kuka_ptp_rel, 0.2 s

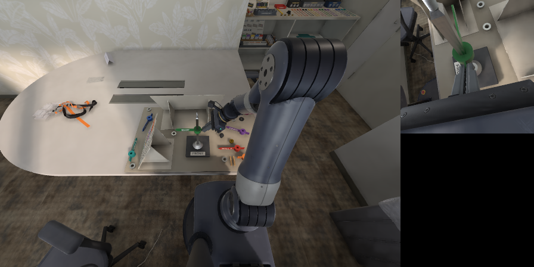R joints 2 31 107 51 56 53, 423 130 207, 0 64 -77, 100 0 1, 2. Torso joints 505. Base. Head 0 56. Camera 12 153 778, 56 0 -83, 0 -100 0

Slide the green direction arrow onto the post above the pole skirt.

PTP_REL {A1 -0.02, A2 0.65, A3 0.26, A4 0.49, A5 -0.59, A6 -0.85}
GRIP(0.3)
